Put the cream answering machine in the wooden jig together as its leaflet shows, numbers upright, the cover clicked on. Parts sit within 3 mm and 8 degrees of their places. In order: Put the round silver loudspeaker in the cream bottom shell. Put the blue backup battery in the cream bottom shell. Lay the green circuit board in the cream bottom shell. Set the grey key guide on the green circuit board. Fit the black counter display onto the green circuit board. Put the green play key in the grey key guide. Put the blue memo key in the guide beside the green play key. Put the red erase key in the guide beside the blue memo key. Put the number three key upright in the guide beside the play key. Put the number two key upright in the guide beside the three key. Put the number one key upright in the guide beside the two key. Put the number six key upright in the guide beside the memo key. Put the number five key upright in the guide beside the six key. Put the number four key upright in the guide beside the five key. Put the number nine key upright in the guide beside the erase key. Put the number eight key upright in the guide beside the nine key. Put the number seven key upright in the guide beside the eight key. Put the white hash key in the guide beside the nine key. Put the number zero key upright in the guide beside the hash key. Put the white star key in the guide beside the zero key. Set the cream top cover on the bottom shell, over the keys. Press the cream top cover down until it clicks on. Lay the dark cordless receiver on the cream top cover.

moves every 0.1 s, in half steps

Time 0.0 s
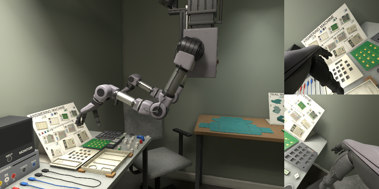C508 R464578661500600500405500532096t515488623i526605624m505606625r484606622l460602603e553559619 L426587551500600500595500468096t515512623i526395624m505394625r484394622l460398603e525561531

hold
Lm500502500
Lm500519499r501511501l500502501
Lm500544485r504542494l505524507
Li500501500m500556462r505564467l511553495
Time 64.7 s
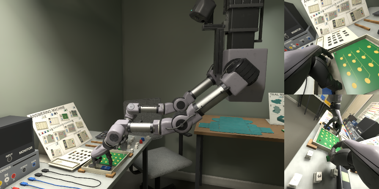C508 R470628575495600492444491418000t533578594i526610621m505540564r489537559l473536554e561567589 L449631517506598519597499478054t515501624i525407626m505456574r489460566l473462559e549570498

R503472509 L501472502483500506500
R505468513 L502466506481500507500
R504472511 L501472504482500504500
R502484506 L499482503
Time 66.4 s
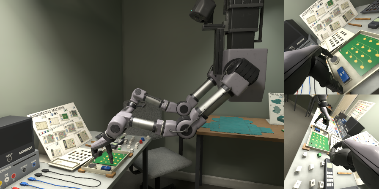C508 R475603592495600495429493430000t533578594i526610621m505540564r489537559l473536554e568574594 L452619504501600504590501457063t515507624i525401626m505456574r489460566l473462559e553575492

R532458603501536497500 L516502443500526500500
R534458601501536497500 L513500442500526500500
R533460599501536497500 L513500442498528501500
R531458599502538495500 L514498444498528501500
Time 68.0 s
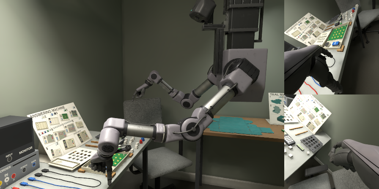C508 R499572665500600500401500515000t533578594i526610621m505540564r489537559l473536554e586570642 L463620465499600501546501411063t515507624i525401626m505456574r489460566l473462559e549567460

hold
hold
B502498494
L500500500500502500500 B506494483
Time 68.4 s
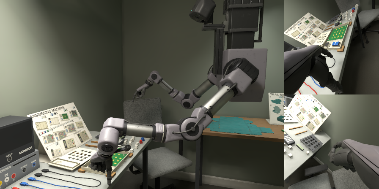C508 R500573667500600500401500516000t533578594i526610621m505540564r489537559l473536554e586570642 L462620467500600500545501411063t515507624i525401626m505456574r489460566l473462559e549567461

B511488470
B516484459
B519480448
R500500500 B523476438
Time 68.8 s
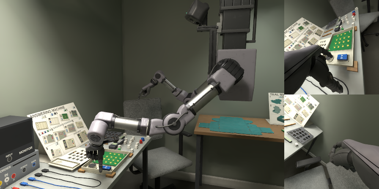C508 R512573691500600500404500529000t533578594i526610621m505540564r489537559l473536554e593570654 L448619498499600501533501405063t515507624i525401626m505456574r489460566l473462559e535567478

L499500504 B525473432
B526471426
B527470423
B528469421
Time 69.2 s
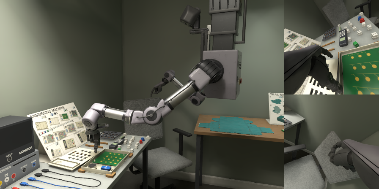C508 R540572728500600500413500549000t533578594i526610621m505540564r489537559l473536554e611570673 L435620554500600501511501401063t515507624i525401626m505456574r489460566l473462559e516566514

B527470423
B527470424
B525472429
B523475436
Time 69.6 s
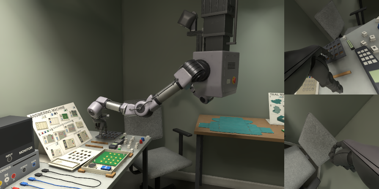C508 R575572758499600500426500567000t533578594i526610621m505540564r489537559l473536554e633570688 L434619611500600501489501401063t515507624i525401626m505456574r489460566l473462559e504566555

B520479445
B516483455
B513487464
B509492477
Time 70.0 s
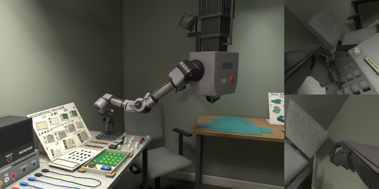C508 R598572771500600500435500576000t533578594i526610621m505540564r489537559l473536554e648570695 L440620643500600501476501403063t515507624i525401626m505456574r489460566l473462559e502566581

B504496490
hold
hold
hold
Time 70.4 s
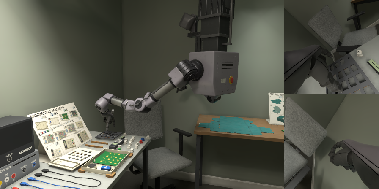C508 R600572771500600500436500577000t533578594i526610621m505540564r489537559l473536554e650570696 L440620644500600501476501403063t515507624i525401626m505456574r489460566l473462559e502567584

hold
hold
hold
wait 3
L494516489500498500500
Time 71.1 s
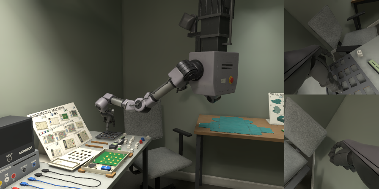C508 R600572771500600500436500577000t533578594i526610621m505540564r489537559l473536554e650570696 L440620645500600501476501403063t515507624i525401626m505456574r489460566l473462559e502567584

L490532478500496500500
L489540474498496501500
L491540482498496501500
L495536493
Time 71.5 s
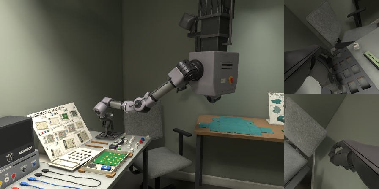C508 R600572771500600500436500577000t533578594i526610621m505540564r489537559l473536554e650570696 L438628640500600500479500402063t515507624i525401626m505456574r489460566l473462559e501566583

L499532498
L502518499
L500506500
hold
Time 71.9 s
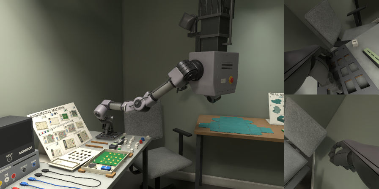C508 R600572771500600500436500577000t533578594i526610621m505540564r489537559l473536554e650570696 L438631640500600500479500402063t515507624i525401626m505456574r489460566l473462559e501565585

Lt500498500i500502500
Lt500495500i499505500
Lt500495500
Lt500499500i499504500
Lt500502500i499504500
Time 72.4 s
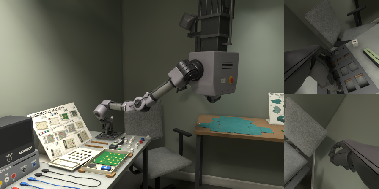C508 R600572771500600500436500577000t533578594i526610621m505540564r489537559l473536554e650570696 L438631640500600500479500402057t515503624i525405626m505456574r489460566l473462559e501565585

Lt500491501i499507501m500500499r500500499l500500499
Lt501482501i499515501m500500497r500500497l500500497
Lt501473500i498521500
Lt501477501i498522500m500500497r500500497
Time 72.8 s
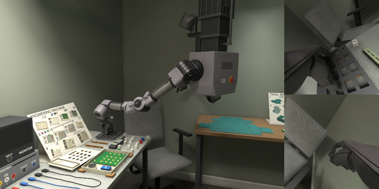C508 R600572771500600500436500577000t533578594i526610621m505540564r489537559l473536554e650570696 L438631640500600500479500402054t514501624i525407626m505456572r489460564l473462557e501565585

Lt502477500i498523499m500500497r500500497l500500498
Lm500500497l500500498
L500500500m500500497r500500497l500500498
Li498522500m500500497r500499497l500500498
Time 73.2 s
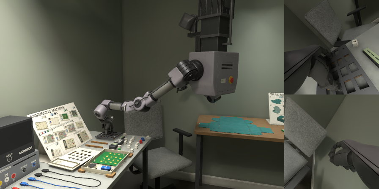C508 R600572771500600500436500577000t533578594i526610621m505540564r489537559l473536554e650570696 L438631640500600500479500402054t513501624i525408626m505456568r489460560l473462555e501565585

L500498500
L500492500t504476501m500500497r500499497l500499498
L499470496
L499452485500502500500m500500497r500499498l500499498
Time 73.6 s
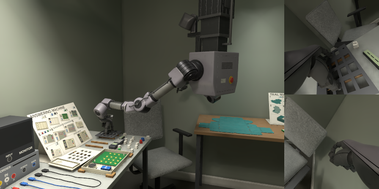C508 R600572771500600500436500577000t533578594i526610621m505540564r489537559l473536554e650570696 L438627639500600500479500402054t514500625i525407626m505456565r488459557l473461553e501566583

L497458450500510500500
L496478412502518499500
L497494389501520497500t503478500i498524499m500499499r500499500l500499499
L496498381499522498500
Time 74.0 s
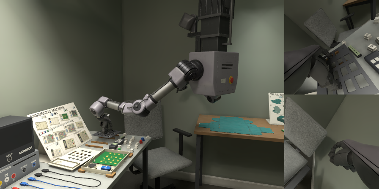C508 R600572771500600500436500577000t533578594i526610621m505540564r489537559l473536554e650570696 L437623621500600500467500406054t514501625i525407626m505456563r488458556l472461551e500568569

L495500383499522498500
L496500387500522500500
L496500406500518500500
L497500431499514498500
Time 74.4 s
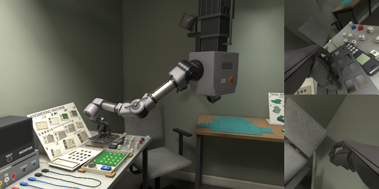C508 R600573771500600500436500577000t533578594i526610621m505540564r489537559l473536554e650570696 L437623599499600500453500412055t514501624i525408626m505455563r488457556l472460551e498565553

L498498465
L500500487
hold
L500500500
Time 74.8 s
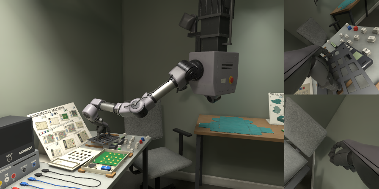C508 R600572771500600500436500577000t533578594i526610621m505540564r489537559l473536554e650570696 L437623596500600500452500412055t514501624i525408626m505455563r488457556l472460551e497564551

B499500501
B497499510
B492497526
B486494544
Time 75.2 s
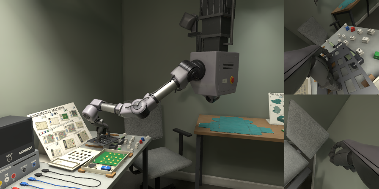C508 R593572769500600500432500573000t533578594i526610621m505540564r489537559l473536554e648570697 L438623587500600500456500410055t514501624i525408626m505455563r488457556l472460551e499564547

B482492557
B480491563
B481491563
B483492554
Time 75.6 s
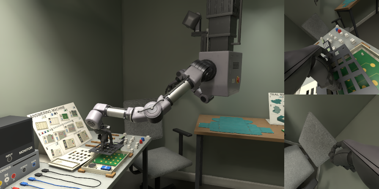C508 R569573759500600500420500560000t533578594i526610621m505540564r489537559l473536554e636570697 L450623551500600500473500404055t514501624i525408626m505455563r488457556l472460551e517564524

B487494542
B493497523
hold
hold
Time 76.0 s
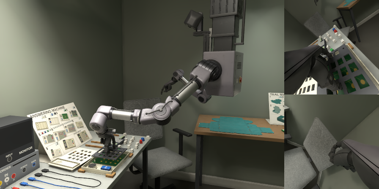C508 R562572754500600500416500555000t533578594i526610621m505540564r489537559l473536554e631570697 L455623540500600500479500402055t514501624i525408626m505455563r488457556l472460551e526564514

hold
hold
hold
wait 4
Lt504476501i498522500
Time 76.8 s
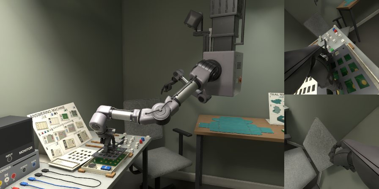C508 R562572755500600500417500555000t533578594i526610621m505540564r489537559l473536554e631570697 L455623540500600500479500402055t514501624i525408626m505455563r488457556l472460551e526564514

hold
hold
L502518499
L502534499501498502500
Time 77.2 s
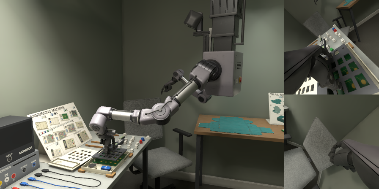C508 R562572755500600500417500555000t533578594i526610621m505540564r489537559l473536554e631570697 L455625540500600500479500402054t515501625i525407626m505455563r488457556l472460551e526564515

L503536501
L502524499t501483500i498518500
L500512500t501494501i500506501
Lt501500500i500499500
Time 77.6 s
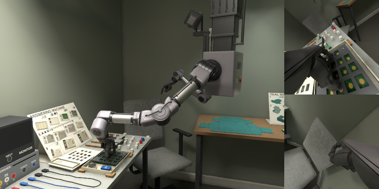C508 R562572755500600500417500555000t533578594i526610621m505540564r489537559l473536554e631570697 L455630540500600500480500402056t514502625i525407626m505455563r488457556l472460551e526565517

Lt501500500
Lt501500500i500499500
Lt501501500i500499500
Lt500503500i500497500
Lt500503500i500497500
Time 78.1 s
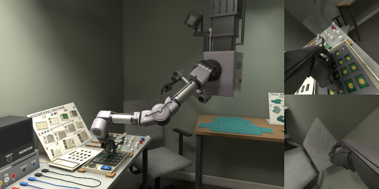C508 R562572755500600500417500555000t533578594i526610621m505540564r489537559l473536554e631570697 L455630540499600500480500402059t515504624i525404626m505455563r488457556l472460551e526566517

Lm500500501
Lt500500501
hold
Lm500501503r500501503l500501503
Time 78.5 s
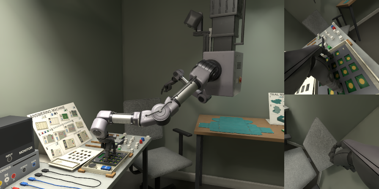C508 R562572755500600500417500555000t533578594i526610621m505540564r489537559l473536554e631570697 L455630540499600500480500402062t515506625i525402626m505455563r488457556l472460551e526566517

Lt500500499m500501506r500502506l500501504
Lt500501500r500501505l500501504
Lr500501503l500501503
Li500499500m500500503r500501503l500501503
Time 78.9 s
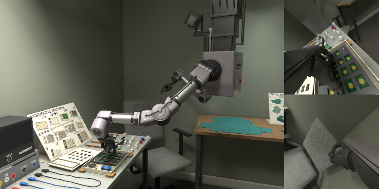C508 R562572755500600500417500555000t533578594i526610621m505540564r489537559l473536554e631570697 L455630540499600500480500402063t515507625i525402626m505456569r489459562l473462556e526566517

Lm500500504r500501503l500501503
L498496501r500501503l500501503
L499474503500498500500m500500503r500500502
L498454505500494500500i500501500r500500502l500500502
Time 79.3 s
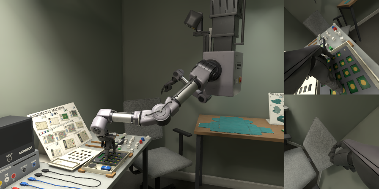C508 R562572755500600500417500555000t533578594i526610621m505540564r489537559l473536554e631570697 L455626541499600500481500402063t515507625i525401626m505456573r489460565l473463559e526565516

L497452516500484500500t500497500i499505500
L497464533502472499500t500493500i499508500
L496480542502464499500t500490500i499510500
L495492544502462499500t500491500i499510500
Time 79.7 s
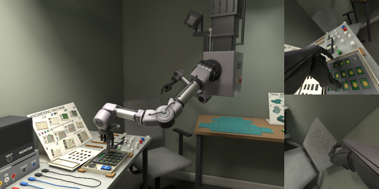C508 R562572755500600500417500555000t533578594i526610621m505540564r489537559l473536554e631570697 L454620547500600500502500400050t515498625i524410626m505456574r489460566l473462560e530566510

L495498544502462499500t500491500i499511500
L495502544502462499500t500491500i499511500
L494502542503460501500t500491500i499511500
L494500542501460502500t500492500i499510500
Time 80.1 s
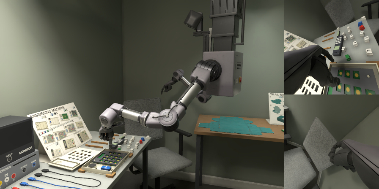C508 R562572755500600500417500555000t533578594i526610621m505540564r489537559l473536554e631570697 L453620557500600501530501405033t515488625i523424626m505456574r489460566l473462560e535571510

L495500544501462502500t500493500i499511500
L493500545501462502500t500493500i500506500
L493500545503462501500t500492499i500505499
L494500542503462501500t500491499
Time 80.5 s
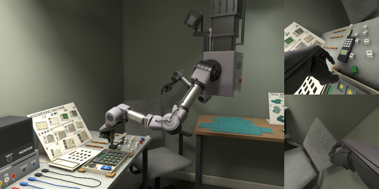C508 R562572755500600500417500555000t533578594i526610621m505540564r489537559l473536554e631570697 L451620566499600502556502417020t515479625i522432625m505456574r489460566l473462560e539577516

L494500542500462500500t500496499i499507499r500500499l500500499
L494502542500462500500t500501500i500500501r500501500
L495500544501462502500t500499500r500501500
L495500544501462502500t500496499i500502499r500500501
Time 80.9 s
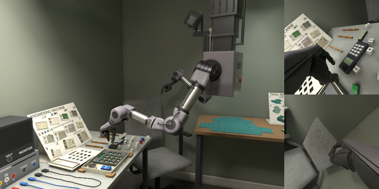C508 R562572755500600500417500555000t533578594i526610621m505540564r489537559l473536554e631570697 L450620575498600502577503436017t515477624i522434626m505456574r489461566l473462559e543584527

L495500544499462503500t501488498i499510497m500500497r500499498l500500498
L493500545498460501500t500498501i500499500m500500501r500499500l500500501
L495500544500462500500t500501501m500500501l500500501
L495500544501462502500
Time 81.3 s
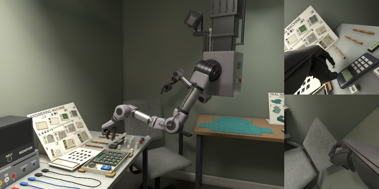C508 R562572755500600500417500555000t533578594i526610621m505540564r489537559l473536554e631570697 L449619585497600502592503461012t515472624i522435626m505456574r489460566l473462559e546587542

L494502542499462503500
L495502544498462501500
L493500545500462500500
L494500542501464502500
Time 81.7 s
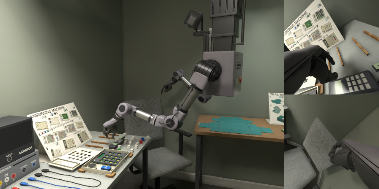C508 R562572755500600500417500555000t533578594i526610621m505540564r489537559l473536554e631571697 L447619594496600502599504488013t515473624i522433626m505456574r489460566l473462559e547586558

L495500534499470503500
L498500524498478501500
L498500513498488501500
hold
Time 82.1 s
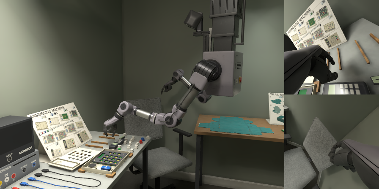C508 R562572755500600500417500555000t533578594i526610621m505540564r489537559l473536554e631570697 L447619598495600500600505502013t515473624i522433626m505456574r489460566l473462559e547584566

L500502500500500500500
hold
hold
hold
B500496500
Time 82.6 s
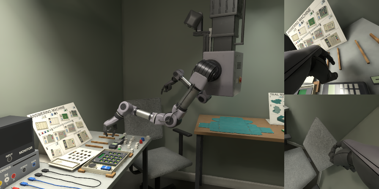C508 R562572755500600500417500555000t533578594i526610621m505540564r489537559l473536554e631570697 L447620598495600500600505502013t515473624i522433626m505456574r489460566l473462559e547584566

B500484500
B501468500
B501455500
B500448501
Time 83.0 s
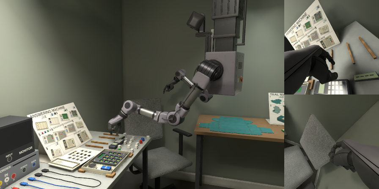C508 R569572767500600500417500555000t533578594i526610621m505540564r489537559l473536554e637571707 L454620611495600500600505501013t515473624i522433626m505456574r489460566l473462560e553584576

B500449501
B500455501
B501470500
B500486500
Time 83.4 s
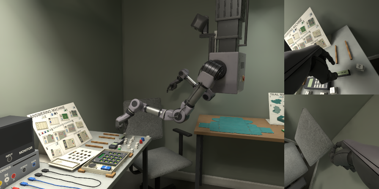C508 R579572782500600500416500555000t533578594i526610621m505540564r489537559l473536554e647570723 L464620625495600500600505502013t515473624i522433626m505456574r489460566l473462560e564584592

hold
hold
hold
hold
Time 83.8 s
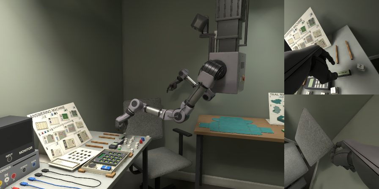C508 R578572780500600500416500555000t533578594i526610621m505540564r489537559l473536554e648570723 L463620624495600500600505502013t515473624i522433626m505456574r489460566l473462560e564584592

hold
hold
hold
hold
hold
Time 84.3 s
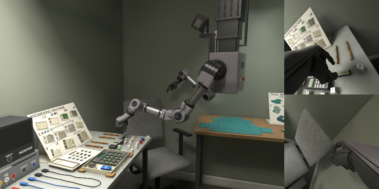C508 R578572780500600500416500555000t533578594i526610621m505540564r489537559l473536554e648570723 L463620624495600500600505502013t515473624i522433626m505456574r489460566l473462560e564584592

L501526502
L501550504
L503560503
L503550501500502500500
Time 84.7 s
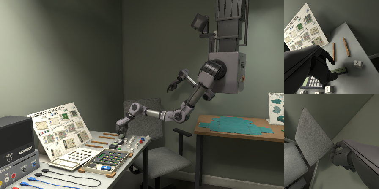C508 R578572780500600500416500555000t533578594i526610621m505540564r489537559l473536554e648570723 L464628625496600500600504502013t515473624i522433626m505456574r489460566l473462560e565585592

L503530501
hold
hold
Lt500498500i500502500
Lt500495500i500506500
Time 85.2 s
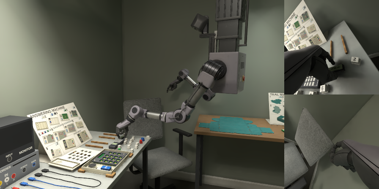C508 R578572780500600500416500555000t533578594i526610621m505540564r489537559l473536554e648570723 L464632625496600500600504501013t515473624i522434626m505456574r489460566l473462560e565585592

Lt500495500
Lt500495500i500506500
Lt500496500i500506500
Lt500496500i500506500
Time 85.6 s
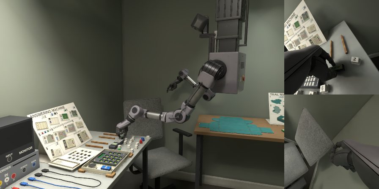C508 R578572780500600500416500555000t533578594i526610621m505540564r489537559l473536554e648570723 L464632625496600500600504501005t515468624i522440626m505456574r489460566l473462560e565585592

L500496500t500499500i500503499
L500476500t500495498i499506497m500500498r500500499l500500499
L499454496t501493498i500507497m500500497r500500497l500500497
L491446475t501491497i499508497
